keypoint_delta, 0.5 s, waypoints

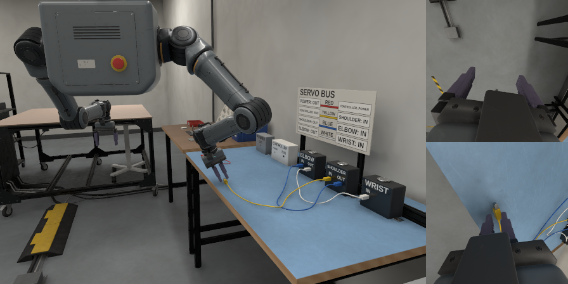R 38 432 1174, 41 91 0, 89 -41 19, 20. L -609 361 1562, 0 100 0, 100 0 5, 94. Base. Camera 1263, 0 23 97, 100 1 0

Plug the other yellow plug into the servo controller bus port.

R507513501499500501499500501 L500500500
